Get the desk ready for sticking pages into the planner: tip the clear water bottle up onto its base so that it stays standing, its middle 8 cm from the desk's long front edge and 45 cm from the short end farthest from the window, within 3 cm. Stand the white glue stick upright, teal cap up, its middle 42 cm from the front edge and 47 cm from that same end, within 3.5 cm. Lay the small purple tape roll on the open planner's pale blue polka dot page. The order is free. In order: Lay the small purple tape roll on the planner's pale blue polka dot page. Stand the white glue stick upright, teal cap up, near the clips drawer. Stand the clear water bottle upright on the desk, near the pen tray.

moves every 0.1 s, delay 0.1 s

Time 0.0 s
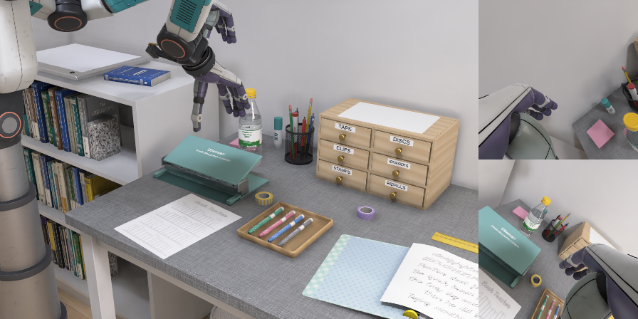C524 R494597523499600500560501580093t515490622i521603619m504605623r487605619l472601598e495494442 L491578619500600499439499421093t515510622i521397619m504395623r487394619l472399598e396552604

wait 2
Ri501500500r500493502l500498501
Ri502500500m501500500r500464501l501481507
Rm502500500r501442485l504457503
Ri502500500m502500500r503438464l509439482
Rr504460461l509450468
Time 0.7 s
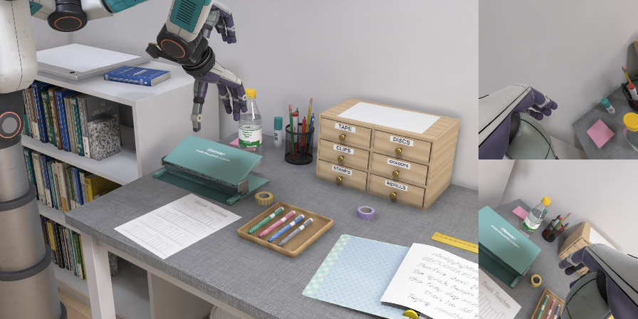C524 R494597523499600500560501580093t515490622i523603619m505605623r487572621l473583605e495494442 L491578619500600499439499421093t515510622i521397619m504395623r487394619l472399598e396552604

Rr503483471l507473470
Rr501495487l503492483
Rr500498494
R509505501t500504500i500497501m500496500r500499497l501499497
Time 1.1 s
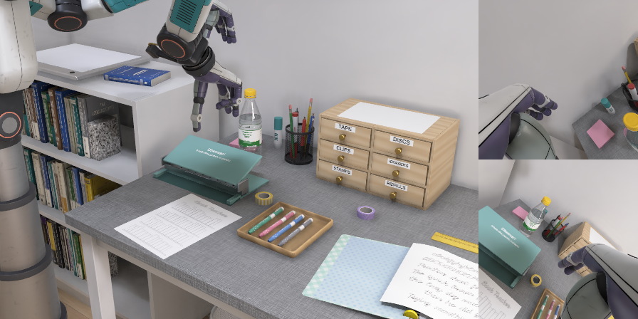C524 R494597523499600500560501580093t515490622i524603619m506605623r491532580l481533573e495494442 L491578619500600499439499421093t515510622i521397619m504395623r487394619l472399598e396552604

R523513503t500507500i500494502m500493500
R535519504499501499500t500510500i500491503m500490500l501500499
R541521505498503498500t500511500i500492502m500489500
R540520506498504497500t500511500i500491502m500489500 L499499500
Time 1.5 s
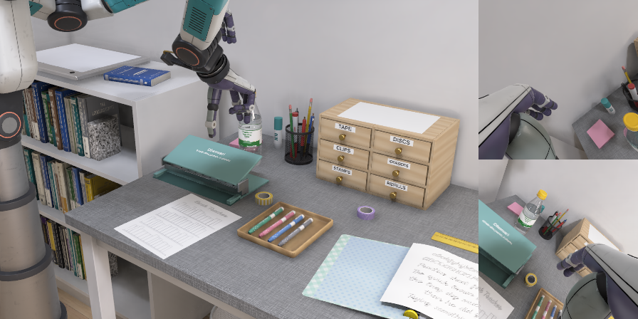C524 R505603524500600498561501579083t515498622i524596621m506597623r491531578l481532571e497503442 L491578619500600499439499421093t515510622i521397619m504395623r487394619l472399598e397552604

R537518506498504497500t500505500i500491501m500495500
R536516504498504497500t500503500m500495500
R539518502497504496500t500502500m500497500e481580481
R542521503496505496500e481581494
